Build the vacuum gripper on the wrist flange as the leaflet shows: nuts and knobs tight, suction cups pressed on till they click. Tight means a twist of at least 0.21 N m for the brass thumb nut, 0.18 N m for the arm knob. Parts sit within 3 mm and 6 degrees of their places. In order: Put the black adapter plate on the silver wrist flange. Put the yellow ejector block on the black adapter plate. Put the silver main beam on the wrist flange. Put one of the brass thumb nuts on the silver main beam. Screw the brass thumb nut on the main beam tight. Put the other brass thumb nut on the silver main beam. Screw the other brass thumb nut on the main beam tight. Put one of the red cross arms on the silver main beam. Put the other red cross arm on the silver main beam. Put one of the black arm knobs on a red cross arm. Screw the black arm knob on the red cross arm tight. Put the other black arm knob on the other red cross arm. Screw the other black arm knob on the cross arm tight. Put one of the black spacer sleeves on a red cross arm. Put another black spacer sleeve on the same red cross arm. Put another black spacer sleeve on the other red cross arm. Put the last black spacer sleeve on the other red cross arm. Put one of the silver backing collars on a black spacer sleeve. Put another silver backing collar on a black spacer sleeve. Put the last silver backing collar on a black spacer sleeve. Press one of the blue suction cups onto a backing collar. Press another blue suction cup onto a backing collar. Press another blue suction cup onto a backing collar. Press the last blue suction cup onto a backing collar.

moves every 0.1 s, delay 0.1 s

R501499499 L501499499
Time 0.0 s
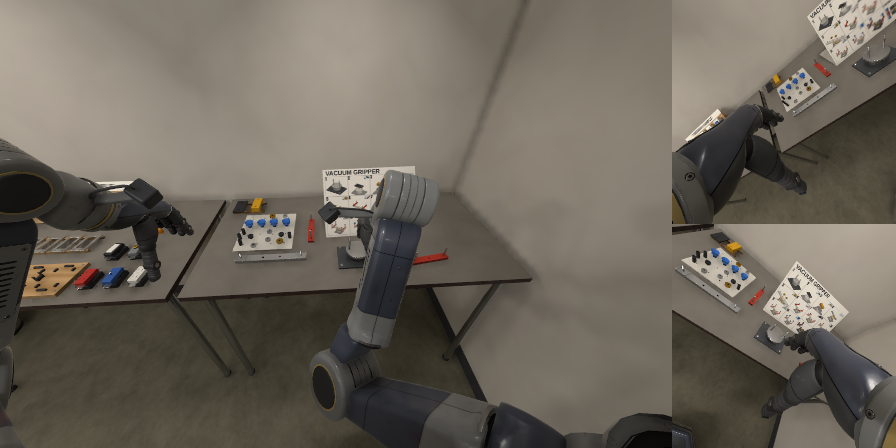C537 R517590344500600500494501600096t515488623i521606624m504606625r487607622l472604602e504604286 L422574329500600500506500400096t515512623i521394624m504394625r487393622l472396602e382581273

hold
R502497501502500500500
R503494505503499500500e505500506
R505490509505499501500e510500511
R506486512507499501500e513500514
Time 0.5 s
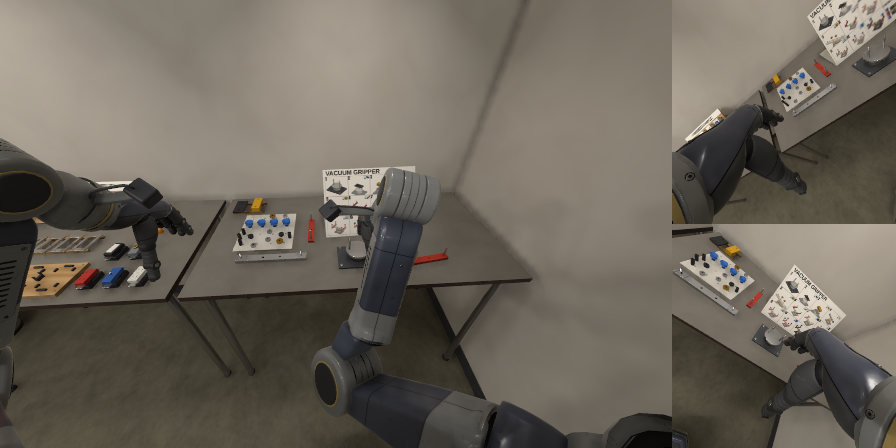C537 R518588346501600503493497600096t515488623i521606624m504606625r487607622l472604602e504604287 L422574329500600500506500400096t515512623i521394624m504394625r487393622l472396602e382581273

R506482514509498500500e516499516
R507479516510498500500e519499518
R509477518511498500500e523499520
R509477519511497499500e528499521
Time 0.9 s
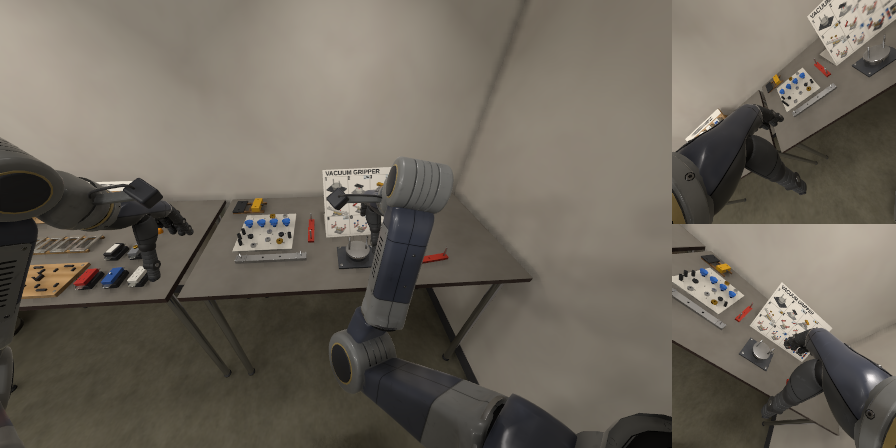C537 R520579354500599516490484598096t515488623i521606624m504606625r487607622l472604602e511603294 L422574329500600500506500400096t515512623i521394624m504394625r487393622l472396602e382581273

R510477518511496498500e533499521
R511477517511495498500e537499521
R511480516510494497500e541499519
R511484515508494496500e545498517
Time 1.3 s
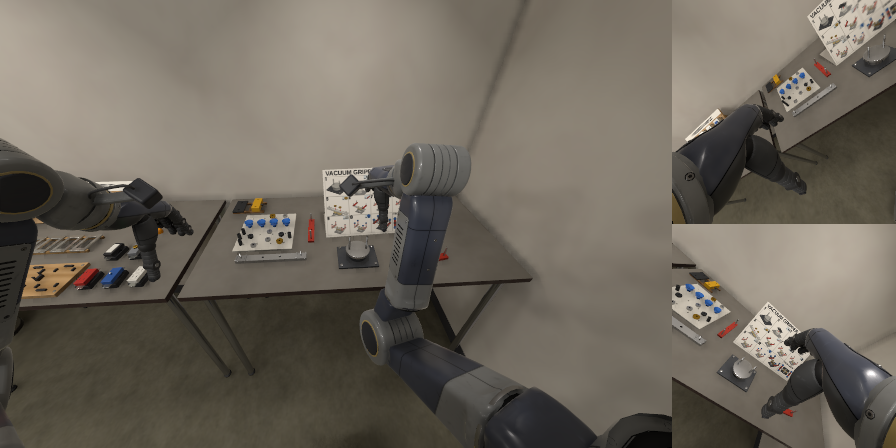C537 R524569363502595532483469593096t515488623i521606624m504606625r487607622l472604602e525602303 L422574329500600500506500400096t515512623i521394624m504394625r487393622l472396602e382581273

R511489513506494496500e548497514
R512495511504494496500e550497510
R513502509502494496500e551498505
R515509507499494496500e552498500
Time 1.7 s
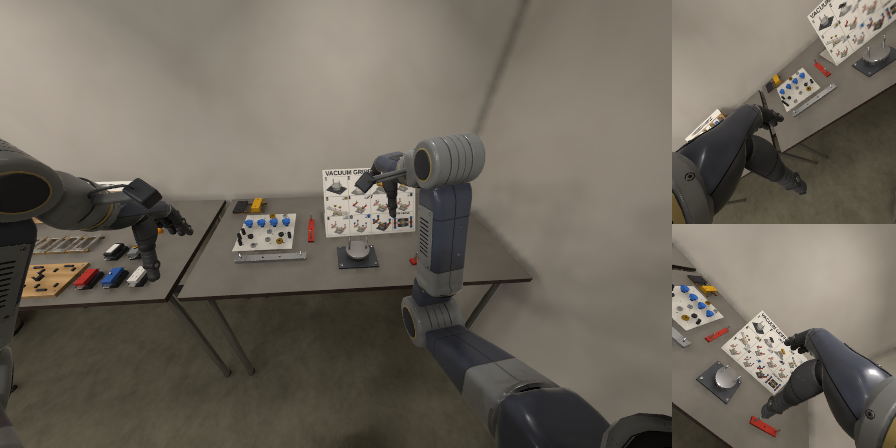C537 R529566369506592540472464589096t515488623i521606624m504606625r487607622l472604602e546601309 L422574329500600500506500400096t515512623i521394624m504394625r487393622l472396602e382581273

R517515505497495497500e551497496
R518519502494495498500e550497493
R520524499492496498500e548496489
R521527497491498499500e545496486
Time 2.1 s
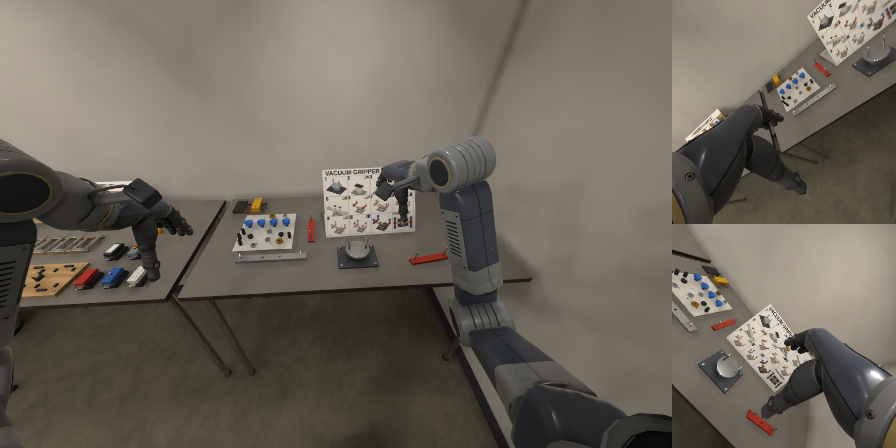C537 R536573371508594534463471589096t515488623i521606624m504606625r487607622l472604602e568600308 L422574329500600500506500400096t515512623i521394624m504394625r487393622l472396602e382581273

R522529495490499501500e541497483
R522529493489499502500e537497482
R522528491489500503500e533496481
R520526489489501503500e529496482
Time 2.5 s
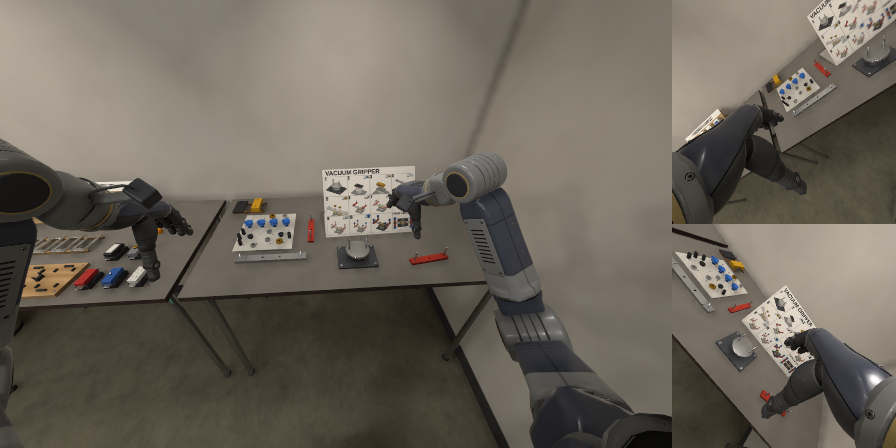C537 R545586369507598519462485591096t515488623i521606624m504606625r487607622l472604602e587598301 L422574329500600500506500400096t515512623i521394624m504394625r487393622l472396602e382581273

R518523489490501503500e524497483
R516520490491502503500e519497485
R513516491493502503500e515498487
R510512492495501502500e511499490
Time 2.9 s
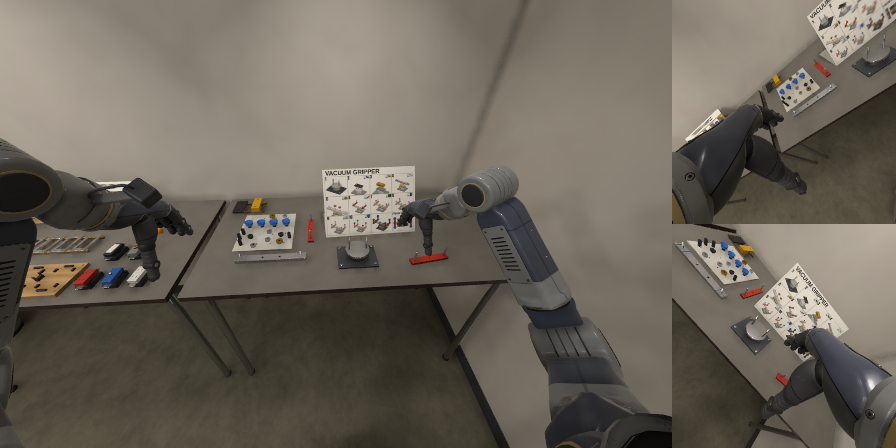C537 R552597364503600504465497594096t515488623i521606624m504606625r487607622l472604602e598597293 L422574329500600500506500400096t515512623i521394624m504394625r487393622l472396602e382581273

R507508494496501502500e507499493
R503503497e503499497
hold
hold
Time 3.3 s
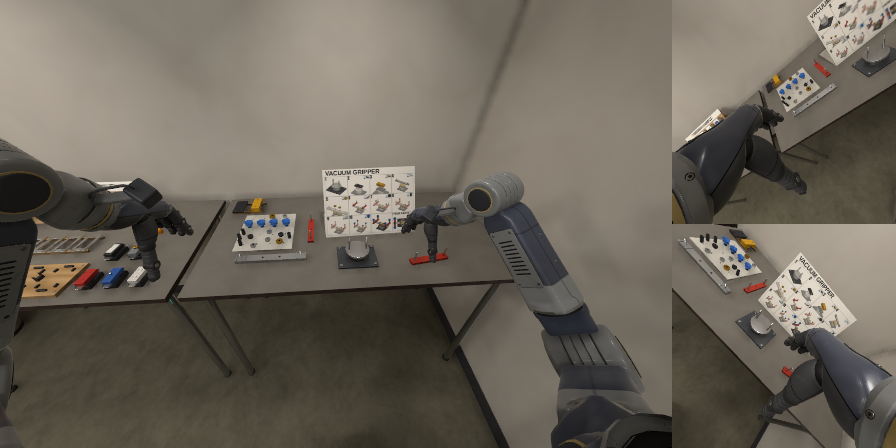C537 R555600362500600499466501594096t515488623i521606624m504606625r487607622l472604602e601597289 L422574329500600500506500400096t515512623i521394624m504394625r487393622l472396602e382581273

hold
hold
R500499498
R500499497
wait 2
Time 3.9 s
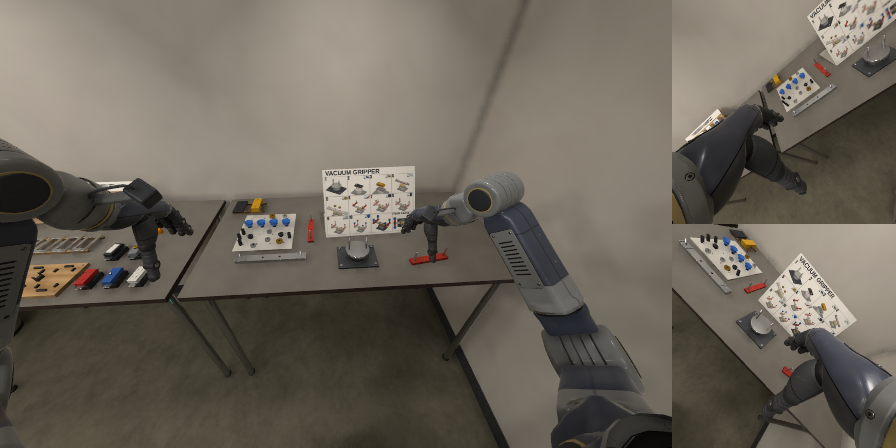C537 R554600362500600500466501594096t515488623i521606624m504606625r487607622l472604602e601597289 L422574329500600500506500400096t515512623i521394624m504394625r487393622l472396602e382581273

R501505499t500502501i500498501m500498500r500498500l500498501 L496506496500498500500e495501490
R501512499t500510501i500490501m500489500r500489500l500492504 L491513493500496500500e490502478
R500520499t500511501i500489501m500488500r500488500l500492504 L484521489500493500500e487505466
R500525499t500506500i500495500m500495500r500495500 L479528486501490500500e487507456
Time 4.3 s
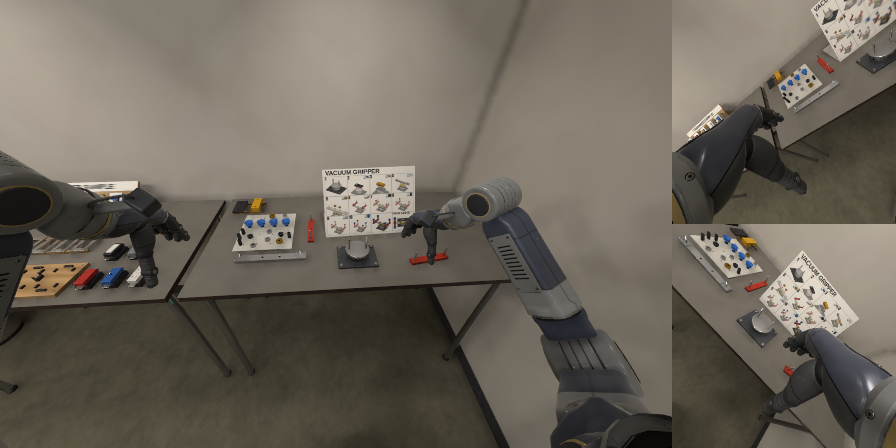C537 R554603362500600500466501594089t515495624i521598626m504599625r488599622l472599605e601598288 L419578327499600500510500400096t515512623i521394624m504394625r487393622l472396602e380581268

R500526498t500504500i500496500m500496500r500496500l501497502 L474534484501488500500e488507446
R501523498t500510501i500495501m500497500 L472537482500487500500e494511447
R500518498t500502500i500498500l500501500 L473537481500487500500e502521455
R500513499t500509500i500497500m500498500l499500500 L475534483500488500500e508526464
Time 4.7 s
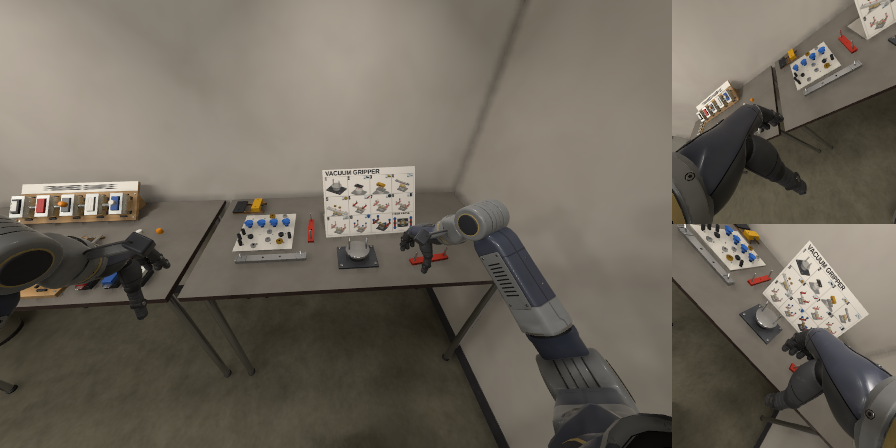C537 R555614362500600499466501594073t515504625i521591626m504593625r488593622l473594608e600605283 L408593320499600500528500404096t515512623i521394624m504394625r487393622l472396602e375585247

R500507499t500497499i500501499m500499500 L478529486500490500500e510524471
Rt500496500l500499500 L482523489500492500500
L487517491500494500500
Rt500498500 L491511493500496501500
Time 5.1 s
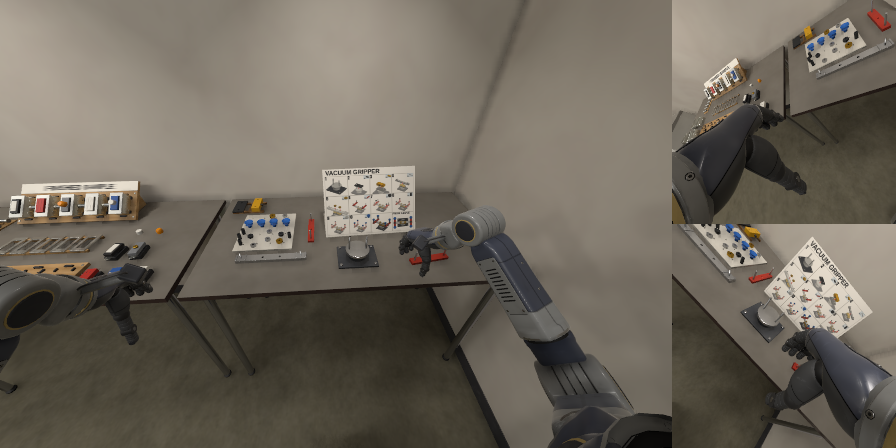C537 R555617362500600499466501594075t515502624i521592625m504592625r488593622l472594607e599607282 L398605315500600500542500409096t515512623i521394624m504394625r487393622l472396602e379595233

Rl501498501 L496505496500498501500
hold
Rl500499501 L501500499
Rl500502500
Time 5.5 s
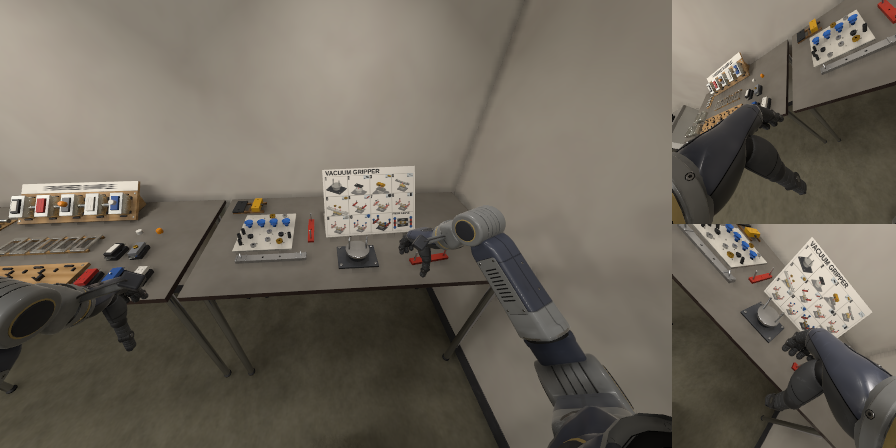C537 R554617362500600500466501594076t515501624i521592625m504592625r488593622l473592608e599607282 L397608314499600500544500410096t515512623i521394624m504394625r487393622l472396602e381598230

hold
hold
L500499498
L500498497
hold
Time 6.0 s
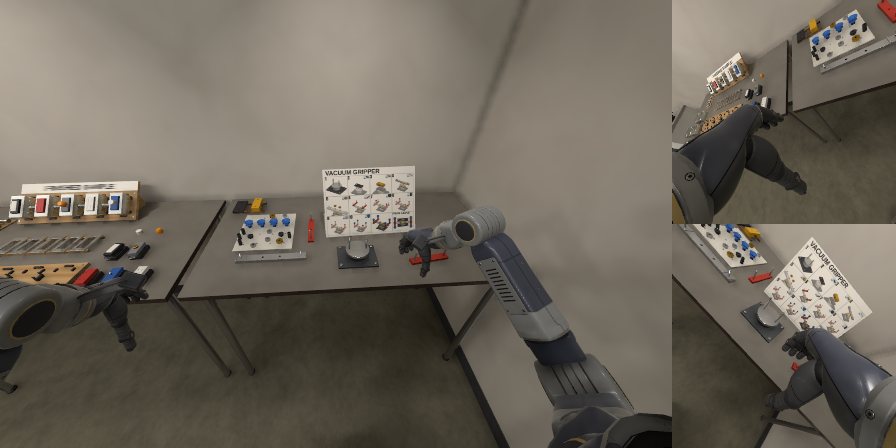C537 R554617362500600500466501594076t515501624i521592625m504592625r488593622l472594607e599607282 L397608314499600500544500410096t515512623i521394624m504394625r487393622l472396602e381598229

hold
hold
B501500502
B506499507
B512497514
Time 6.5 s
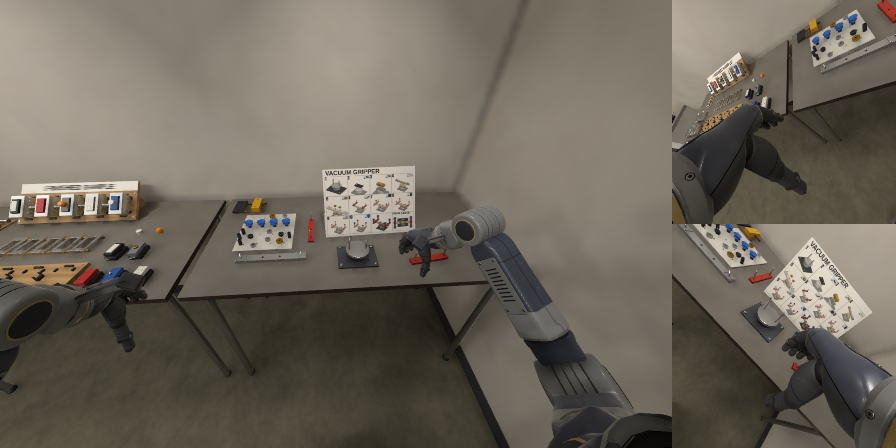C537 R554617362500600500466501594076t515501624i521592625m504592625r488593622l472594607e599607282 L397607314499600500544500410096t515512623i521394624m504394625r487393622l472396602e381598229

B518496521
B524496528
B530495534
B536494541
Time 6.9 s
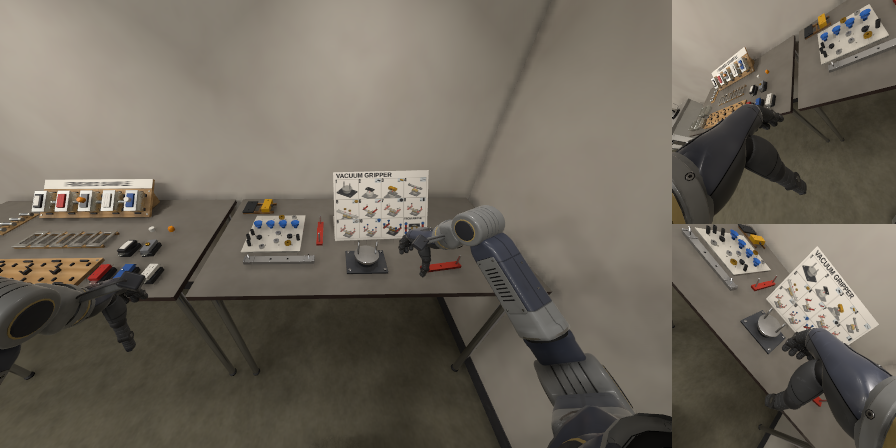C537 R554617362500600500466500594076t515501624i521592625m504592625r488593622l472594607e599607283 L397607314499600500544500410096t515512623i521394624m504394625r487393622l472396602e380598230

L500500500 B541493547
B545493552
B548492557
B552492561
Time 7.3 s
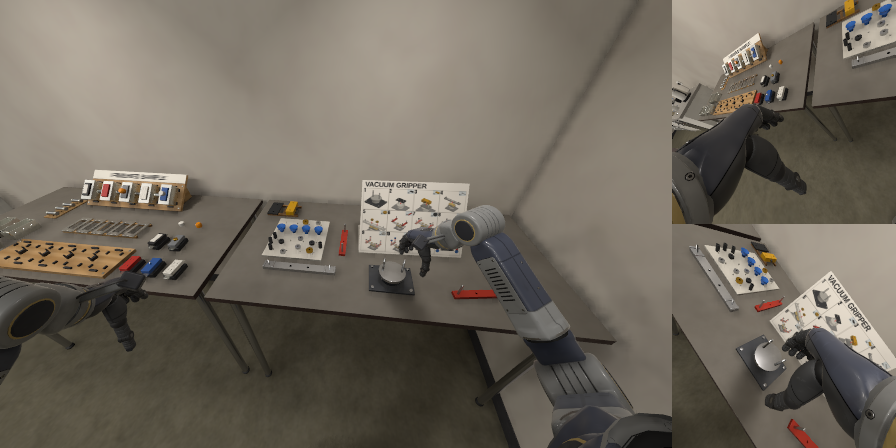C537 R554617362500600500466500594076t515501624i521592625m504592625r488593622l472594607e599607283 L397607314499600500544500410096t515512623i521394624m504394625r487393622l472396602e380598230

B555491564
B558491567
B560491570
R500499499500500499500 B561492571
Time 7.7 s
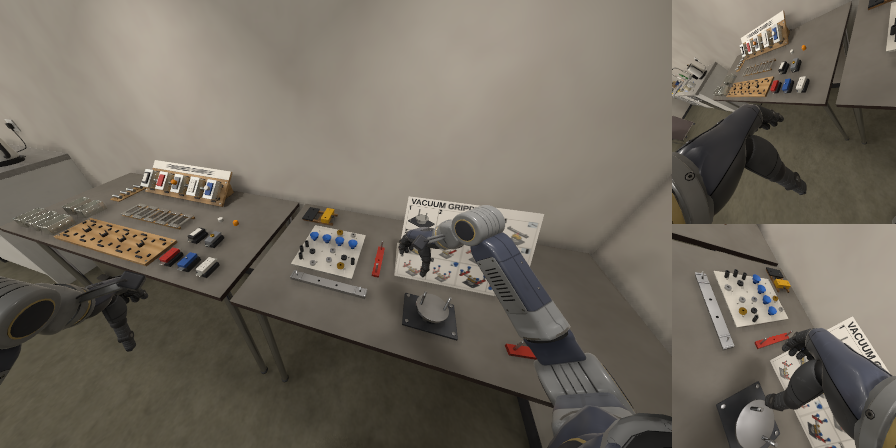C537 R554617362500600500466501594076t515501624i521592625m504592625r488593622l472594607e599607282 L397607314499600500544500410096t515512623i521394624m504394625r487393622l472396602e380598230

R499499499 B561492570
B560491570
B559491570
R500499498 B558491568
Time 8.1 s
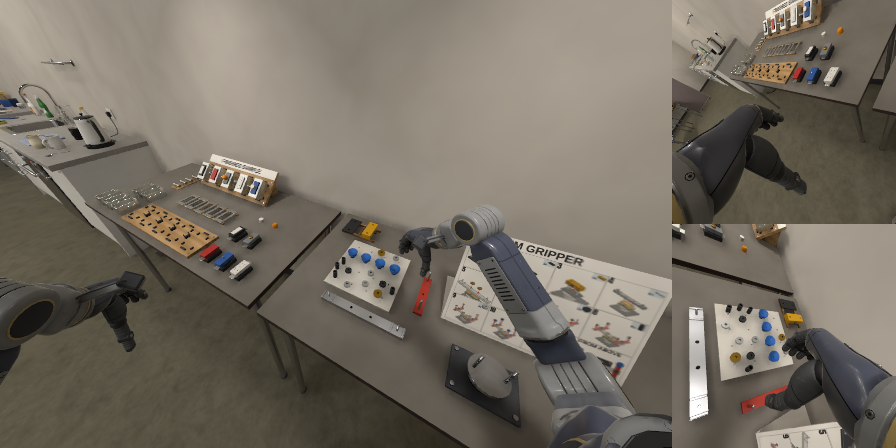C537 R554617362501600499466501594076t515501624i521592625m504592625r488593622l472594607e599607282 L397607314499600500544500410096t515512623i521394624m504394625r487393622l472396602e381598229

B556492565
B553492561
B550492557
B546492553
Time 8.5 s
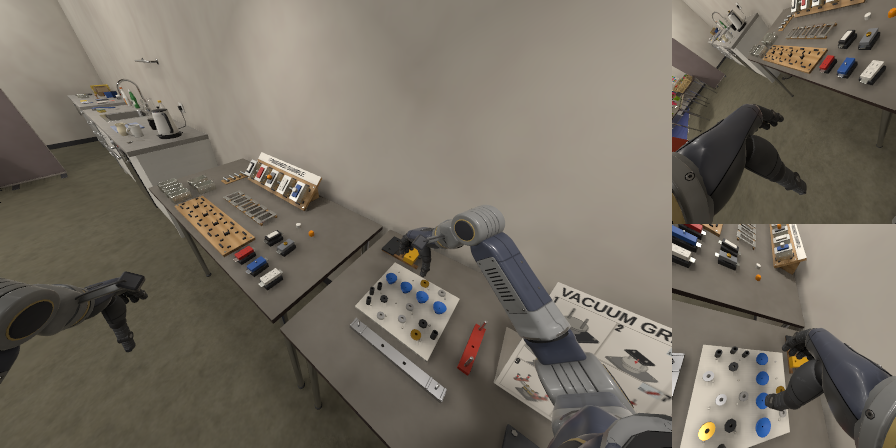C537 R554617362501600499466501594076t515501624i521592625m504592625r488593622l472594607e599607282 L397607313499600500544500410096t515512623i521394624m504394625r487393622l472396602e380598229

B541493548
B536494542
B530495536
B525496530
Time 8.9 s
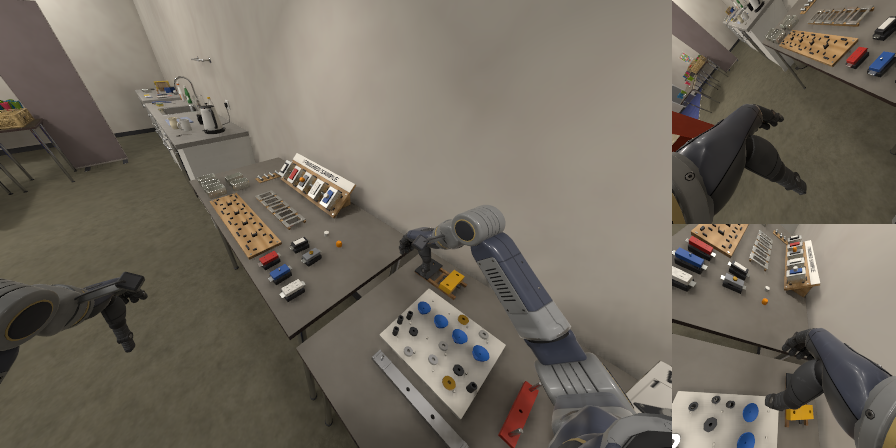C537 R555617361501600499466501594076t515501624i521592625m504592625r488593622l472594607e599607281 L397607313499600500544500410096t515512623i521394624m504394625r487393622l472396602e381598228

B519496523
B513497515
B507499508
hold
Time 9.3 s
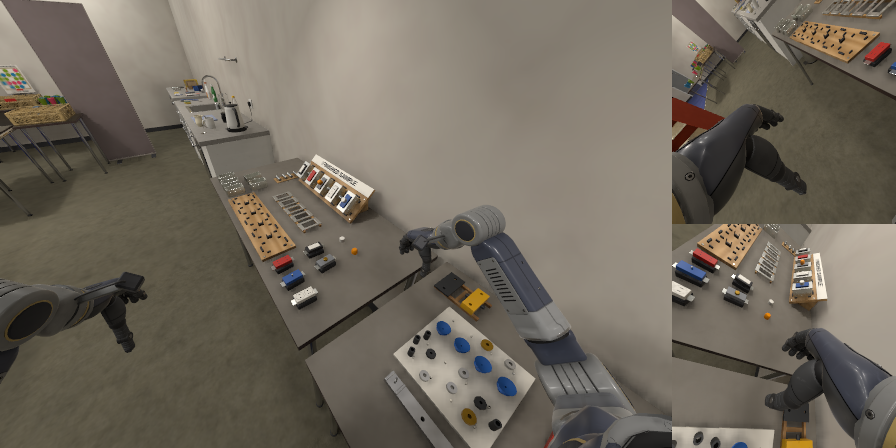C537 R555617361501600499466501594076t515501624i521592625m504592625r488593622l472594607e599607281 L397608313499600500544500410096t515512623i521394624m504394625r487393622l472396602e381598228

hold
hold
hold
hold
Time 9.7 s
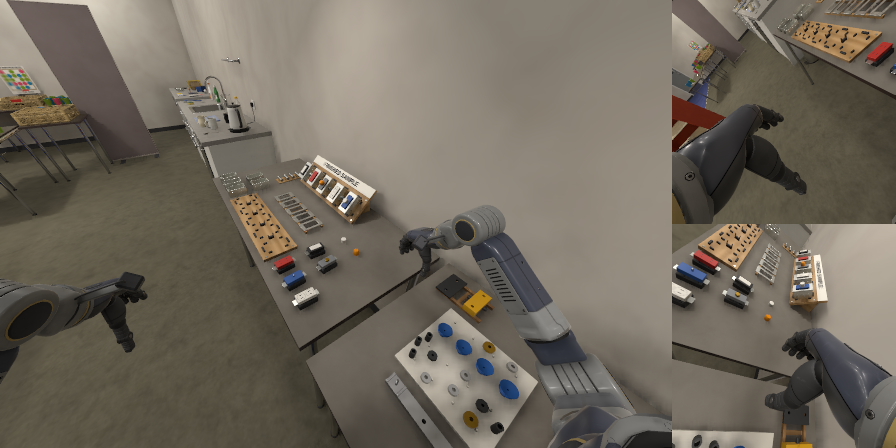C537 R555617362501600500466501594076t515501624i521592625m504592625r488593622l472594607e599607282 L397607314499600500544500410096t515512623i521394624m504394625r487393622l472396602e381598230

hold
hold
hold
R506503500500499500500
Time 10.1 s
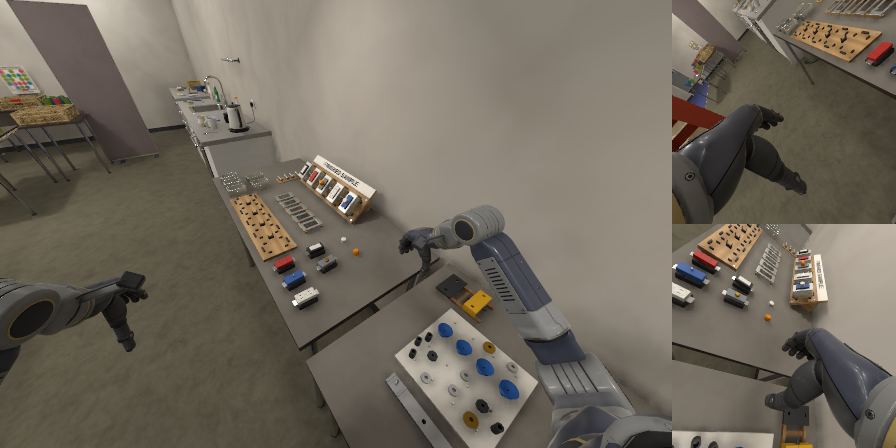C537 R555617362501600499466501594076t515501624i521592625m504592625r488593622l472594607e599607282 L397607314499600500544500410096t515512623i521394624m504394625r487393622l472396602e381598229

R514507502500498500500
R522512505500497500500
R529516508500496500500
R536520509500496501500
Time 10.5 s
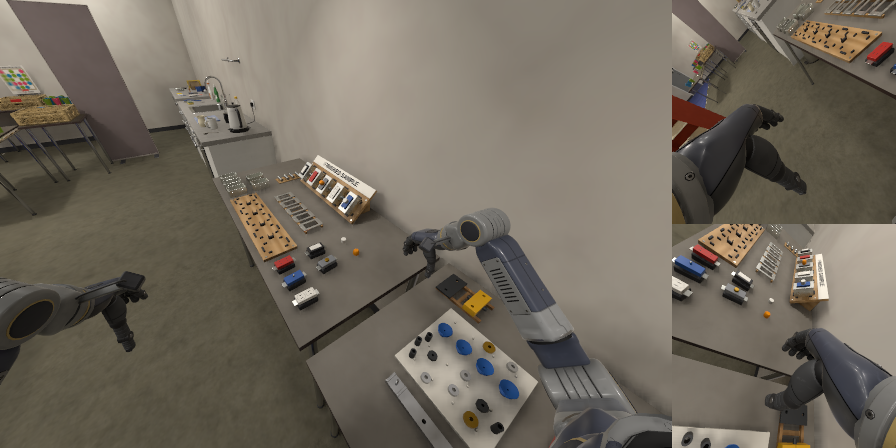C537 R560620363501600499463501593076t515501624i521592625m504592625r488593622l472594607e600608280 L397607314499600500544500410096t515512623i521394624m504394625r487393622l472396602e381598229

R540522510501495501500
R540523510501494500500
R540523510501494500500e506496497
R541522511501495500500
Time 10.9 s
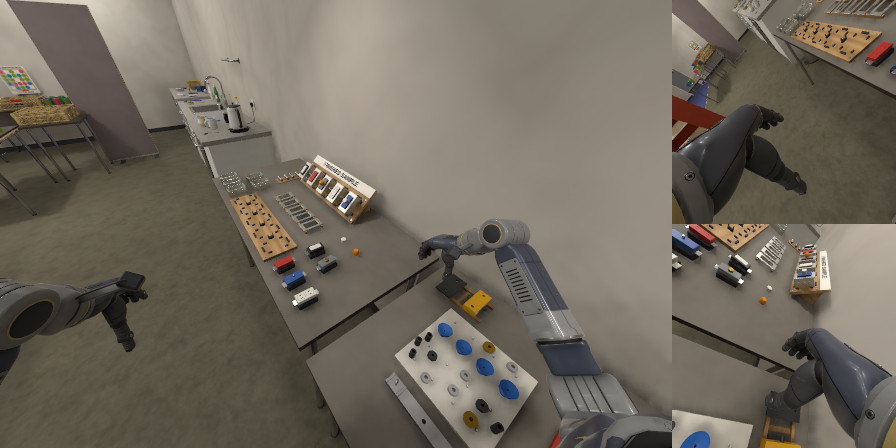C537 R576630368500600499456501590076t515501624i521592625m504592625r488593622l472594607e601610276 L397607314499600500544500410096t515512623i521394624m504394625r487393622l472396602e381598229

R541523510500495500500
R536525509500495500500
R531526507501495499500
R524524504501496499500
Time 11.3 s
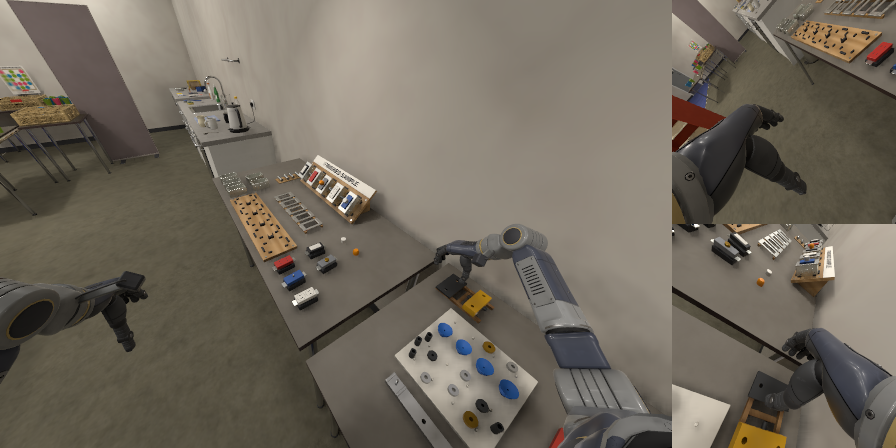C537 R594640373500600499449500586076t515501624i521592625m504592625r488593622l472594607e602607277 L397607314499600500544500410096t515512623i521394624m504394625r487393622l472396602e381598229

R516521503501497500500
R508517502500498500500
R502512500
R500506499
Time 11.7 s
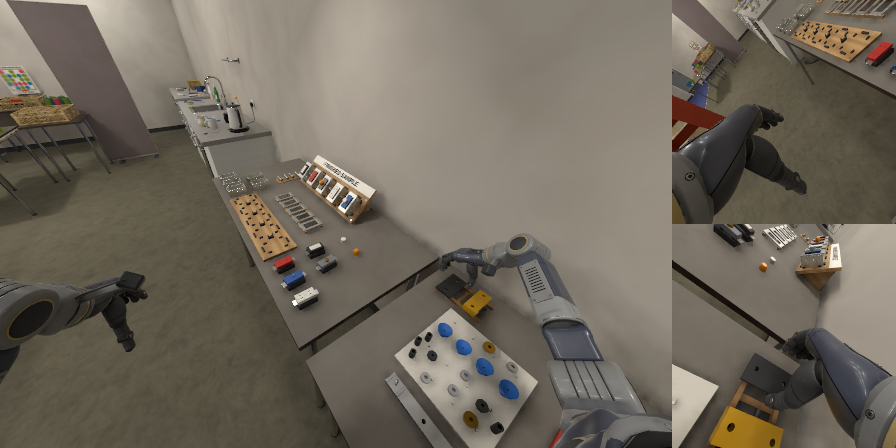C537 R601650375500600500445500583076t515501624i521592625m504592625r488593622l472594607e601606280 L397607314499600500544500410096t515512623i521394624m504394625r487393622l472396602e381598229

hold
hold
hold
R499505499
R498511499
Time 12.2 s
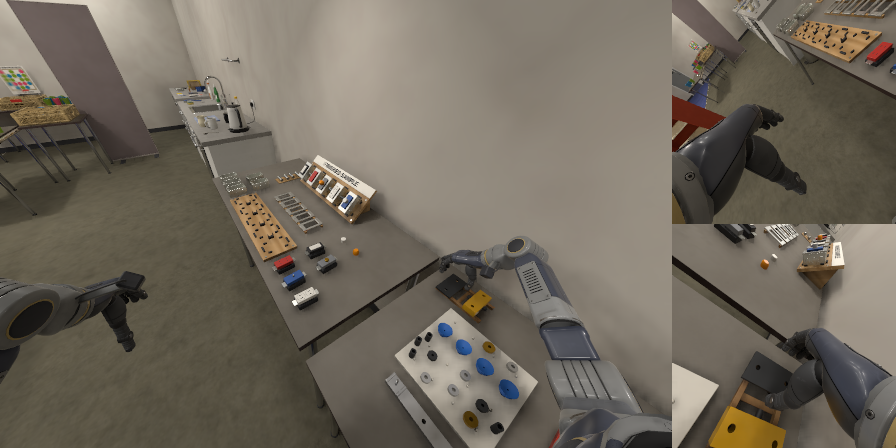C537 R601652375500600500445500583076t515501624i521592625m504592625r488593622l472594607e601607280 L397607314499600500544500410096t515512623i521394624m504394625r487393622l472396602e381598229

R499515499
R500516499
R499514499
R499511499
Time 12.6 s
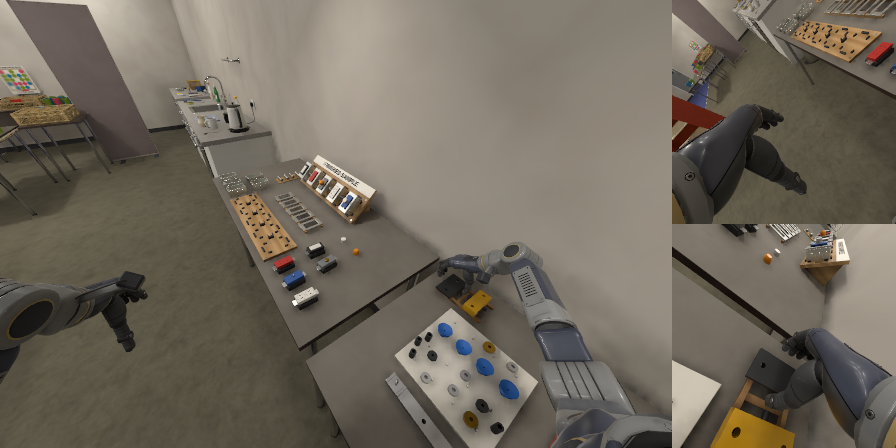C537 R601658374500600499445501583076t515501624i521592625m504592625r488593622l472594607e599608280 L397607314499600500544500410096t515512623i521394624m504394625r487393622l472396602e381598229

R500508499
R499506499
hold
hold
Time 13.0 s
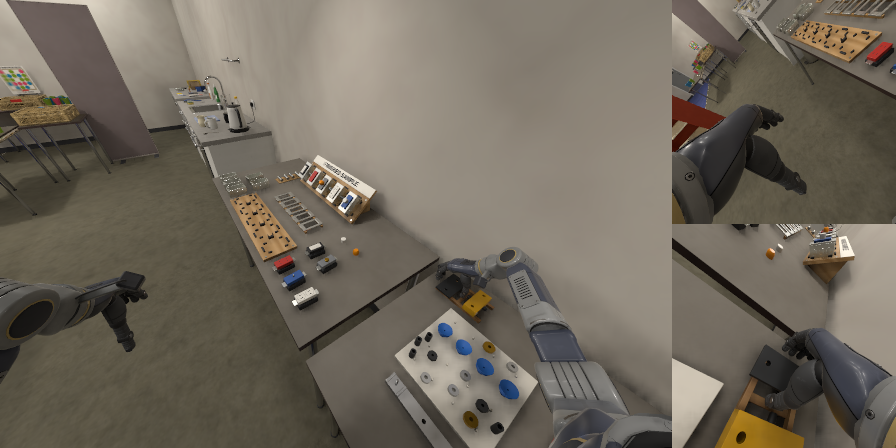C537 R601662375500600500445500583076t515501624i521592625m504592625r488593622l472594607e598609280 L397607314499600500544500410096t515512623i521394624m504394625r487393622l472396602e381598229

hold
Rt500508500i500490500m500492500r500492500l500489502
Rt500512500i500487500m500488500r500488500
Rt500512500i500487500m500488500r500488500l500492501
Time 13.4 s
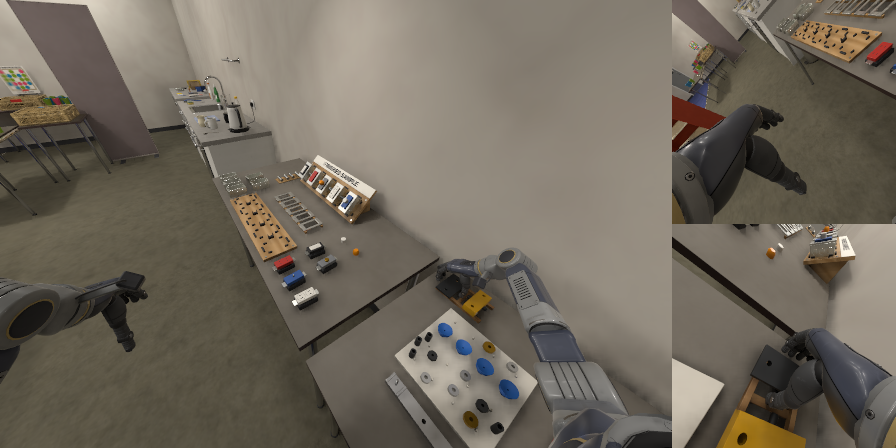C537 R601663375500600500445500583066t515506624i521586625m504587625r488588622l473587609e598609280 L397607314499600500544500410096t515512623i521394624m504394625r487393622l472396602e381598229

Rt500509500i500495500m500495500r500495500l500494500
Rt500498500i500499500r500494500l500495500
Rt501515498i500492499m500497499r500495500l500495500
Rt502532493i500483497m500492498r500496499
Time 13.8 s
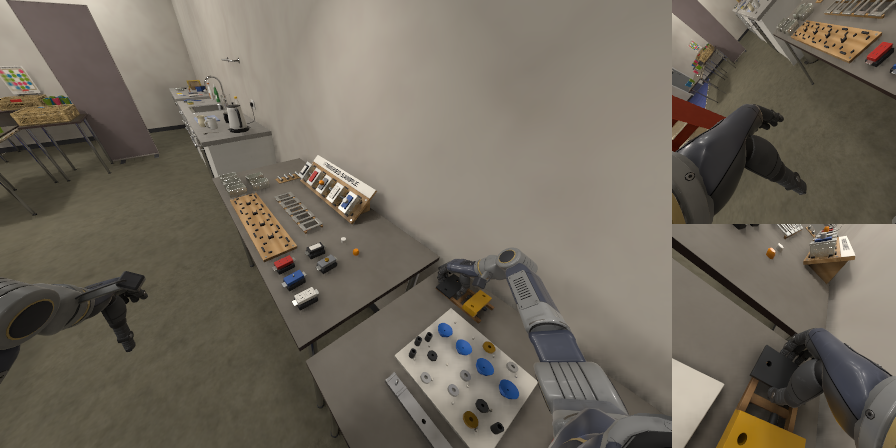C537 R601663375500600500445500583054t515511625i521580625m504580625r488579622l472579609e598609280 L397607314499600500544500410096t515512623i521394624m504394625r487393622l472396602e381598229

Rt503544486i499478495m500489497r500495499
Rt503542487i499477495r500494499
Ri499475495m500486497l500497500
Rt501537489i500476495m501487497r501495499
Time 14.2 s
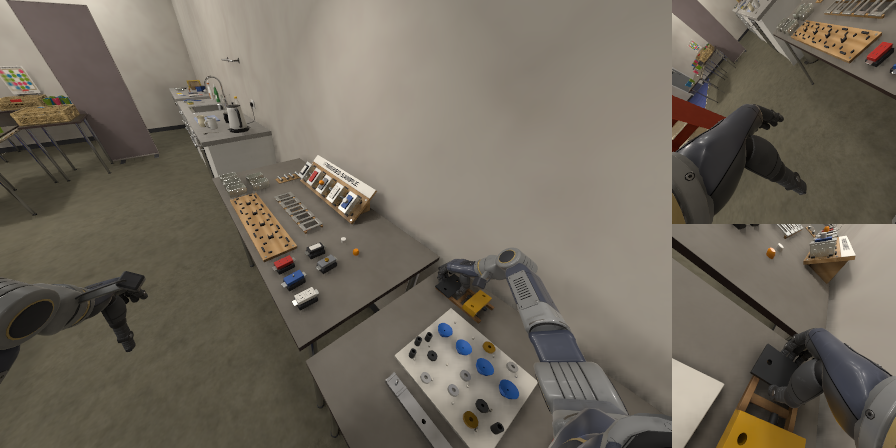C537 R601663375500600500445500583050t516515624i520579625m504579625r487579622l472577609e598609280 L397607314499600500544500410096t515512623i521394624m504394625r487393622l472396602e381598229

Rt500531492i500480497m501489498
Rt499524495i500484498m501492499r501497500
R500495499t498516498i500489499m500494500r500498500e504496499
R500488499t498513498i500491499m500495499
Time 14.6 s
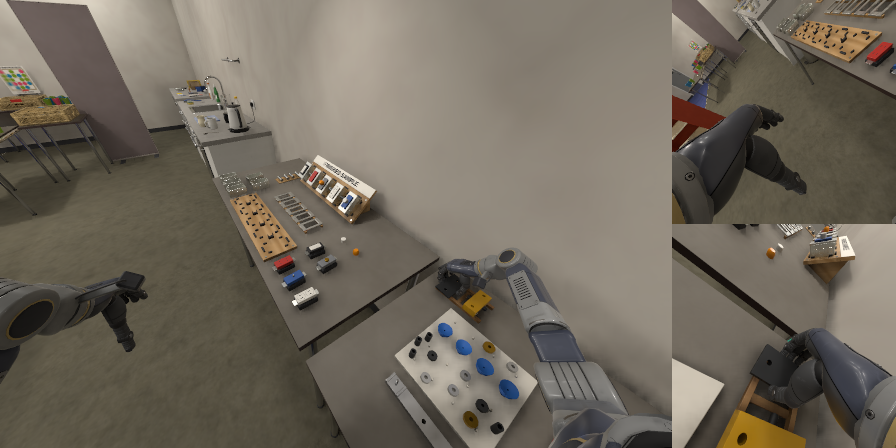C537 R600662375500600500445500583050t516514624i521579625m504579625r488579622l472574609e598609280 L397607314499600500544500410096t515512623i521394624m504394625r487393622l472396602e381598229

R494480496500501500500t498511499i500492499m500496499r500498500
R483473492500502500500t499512499m500496499
R472472486500502500500t500519498i500490499m500494499
R463475482500502500500t502529495i500486498m500492499r500497499
